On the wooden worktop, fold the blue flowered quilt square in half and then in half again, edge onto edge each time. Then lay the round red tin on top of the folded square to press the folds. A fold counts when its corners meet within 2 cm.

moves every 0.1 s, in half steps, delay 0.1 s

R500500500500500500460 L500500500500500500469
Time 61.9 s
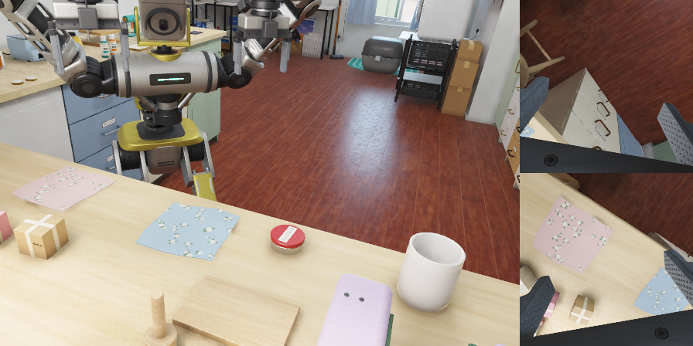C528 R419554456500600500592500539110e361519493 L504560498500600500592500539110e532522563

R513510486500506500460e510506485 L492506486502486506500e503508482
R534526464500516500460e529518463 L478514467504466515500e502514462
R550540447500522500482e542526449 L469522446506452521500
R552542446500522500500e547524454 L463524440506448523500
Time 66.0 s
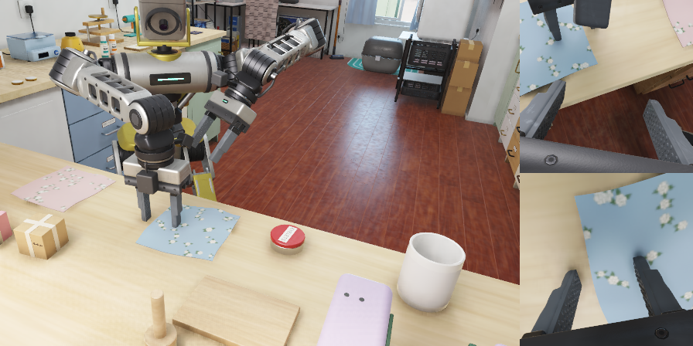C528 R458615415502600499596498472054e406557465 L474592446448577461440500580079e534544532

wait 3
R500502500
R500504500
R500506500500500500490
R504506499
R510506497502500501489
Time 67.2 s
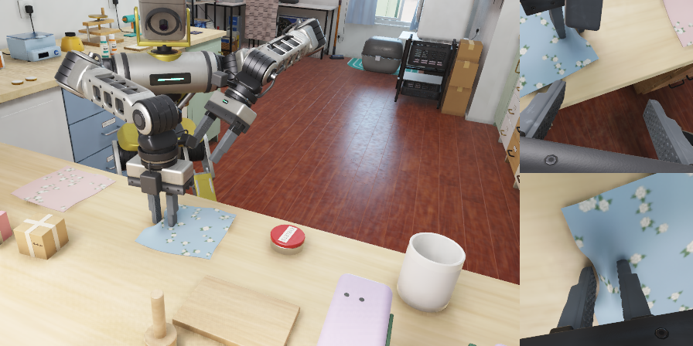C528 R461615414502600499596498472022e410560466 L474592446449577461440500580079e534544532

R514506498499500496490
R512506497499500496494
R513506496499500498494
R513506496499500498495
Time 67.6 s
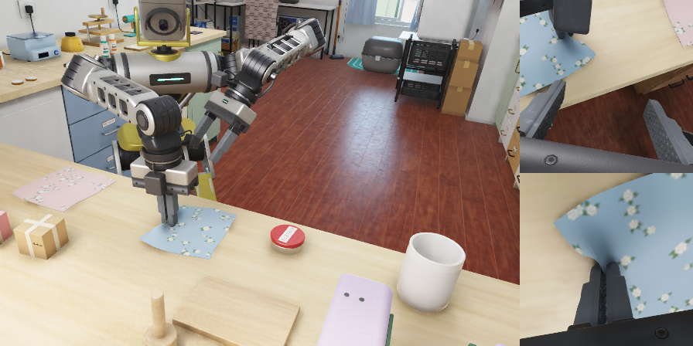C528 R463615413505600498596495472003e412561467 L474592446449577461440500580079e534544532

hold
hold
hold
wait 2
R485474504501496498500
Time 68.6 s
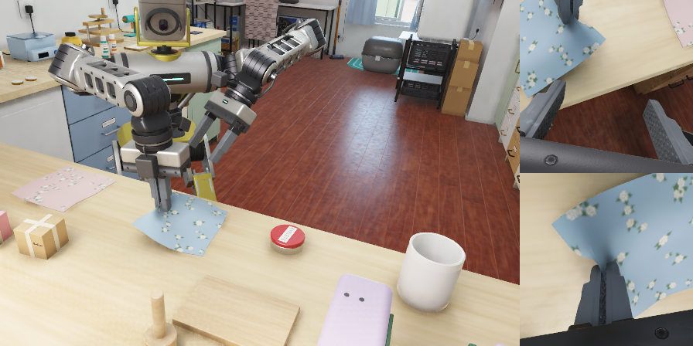C528 R458602414508600498598492481003e401551466 L474592446448576461440500580079e534544532

R443420512502460508500
R451436511499454513500
R458454507496450516500
R467468507495446520500
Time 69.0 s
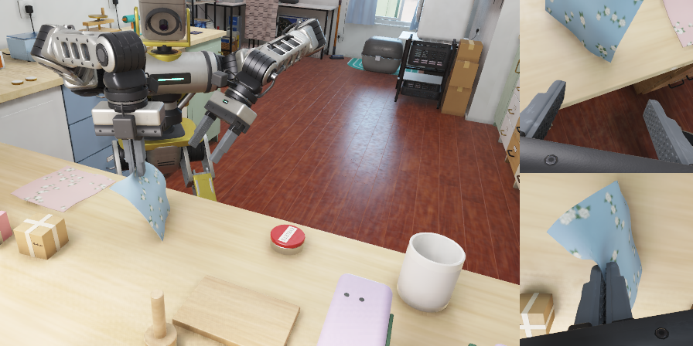C528 R447587416501600499599499511003e397545468 L474592446448577461440500580079e534544532

R469474507495446520500e495476512
R471478506493446521500e489474513
R472484506493450521500
R480510503491464521500
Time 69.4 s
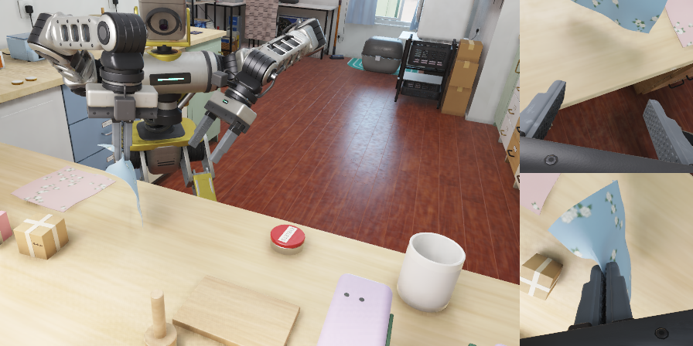C528 R440582418488599492586514548003e394540471 L474592446448577461440500580079e534544532

R495534504490480517500
R517544516492492510500
R537542527499498502500 L498500499
R544542533508500490500 L490506492
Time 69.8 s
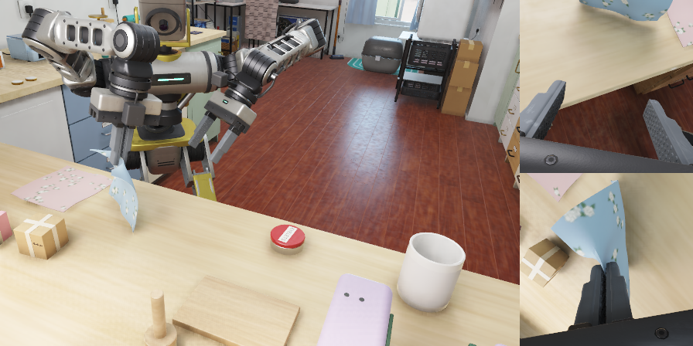C528 R441588420479597485577526558003e394540470 L474592446448577461440500580079e534544532

R544546533518500476500 L481512484
R537548529527500463500 L474516480
R534546526533500456500 L474516480
R524542518537500453500e449544475 L474516480
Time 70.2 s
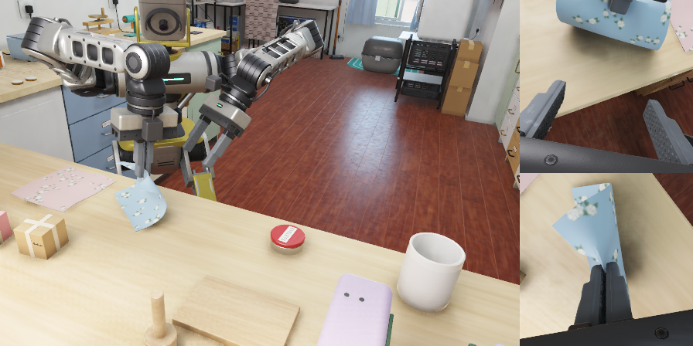C528 R450598427498600499580502560003e389547466 L470594443448577462440500580079e530545528

R516540512536500451500 L474516480
R510536508536500451500 L474514480
R508532506533502456500 L476514482
R505520503522502473500 L485508490
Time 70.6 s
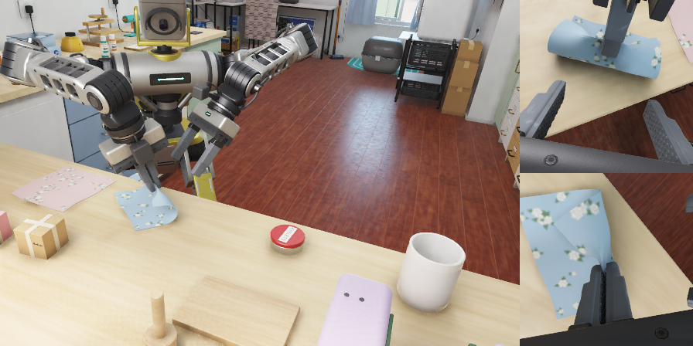C528 R453606429532591525573459555003e379559461 L464598439448577462440500580079e526547523

R502506501508500490500 L495504497
hold
hold
R488502495501502498500 L480502487500502500500
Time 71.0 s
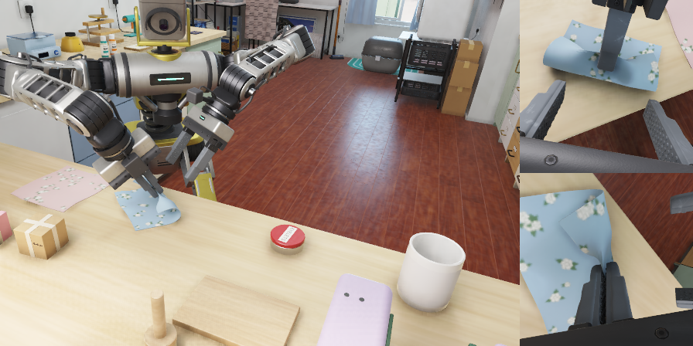C528 R454608430540586531569450552003e378561461 L463598438449577461440500580079e526547522

R478502494503504495500 L457506472500504500500
R471502491504506493500 L443508466500506500500
R473500491505506495500 L447508467500506500500e447512465
R475500490505506495500 L450506468500506500500e445514467
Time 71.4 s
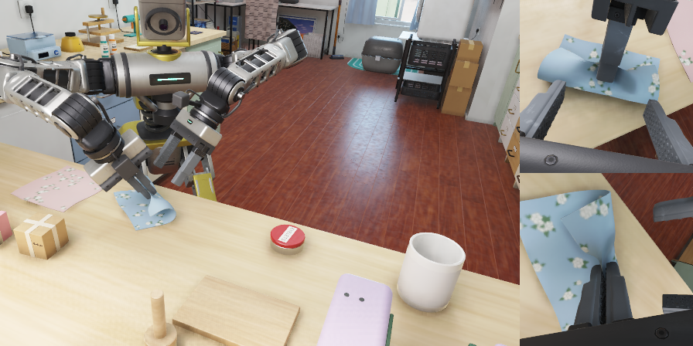C528 R449608428544584531569446549003e372562461 L454600433447577463443500582079e516550515

R475502490505506495500 L450510470
R484502494505504495500 L467530480500502500500
R496502499503500495500 L487546491
R500510500503500495500 L499546498
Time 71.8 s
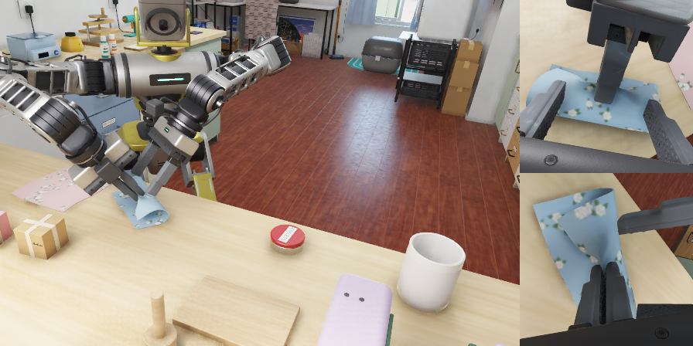C528 R445608427548581532568442545003e368564461 L446604428446577465445500584079e509555510

R500518500503500495510 L500536500
R500520500 L500532500
R500516500 L502528499
R498506499500500500497 L500518500
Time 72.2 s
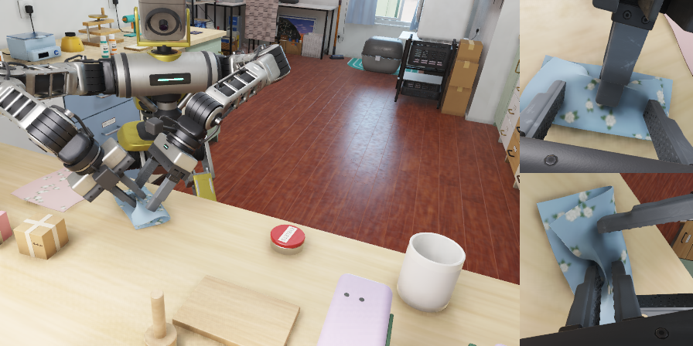C528 R445611427550580533567440544013e368566461 L446612427446577465445500584079e510558509

R493496496 L500508500
R482484486
R467474478501502502500 L500506500499500498508
R449464464500506508500e499478504
